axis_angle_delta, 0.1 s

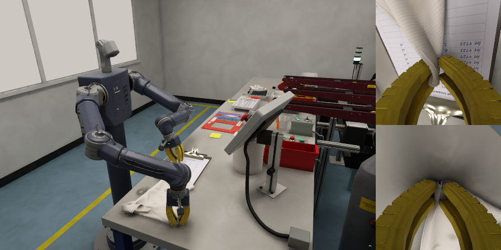R 654 -546 864, -3 -1 -100, -94 -33 4, 7. L 512 -136 901, 34 -4 -94, -93 12 -34, 1. Camera 974 -1339 1661, -29 88 -38, 95 31 -3

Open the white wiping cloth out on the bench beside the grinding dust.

right position: 0.0 0.1 -0.1; rotation: 0.76 -0.62 0.20 0.1; gripper: 0.7
left position: 0.0 0.0 0.0
